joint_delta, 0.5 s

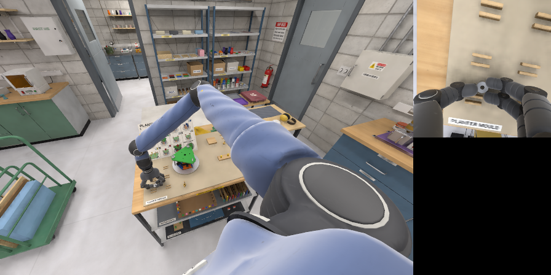R joints 88 26 -124 96 -56 -6 -95, 727 -130 878, 0 0 -100, -28 -96 0, 12, tips 0 -19 159, 15 16 160, -15 14 160. Torso joints 915. Base. Camera 122 -62 1740, 57 -50 -65, -66 -75 0

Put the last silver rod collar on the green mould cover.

R517507508518485507509488t500505498i500497499m500499499 B500500500
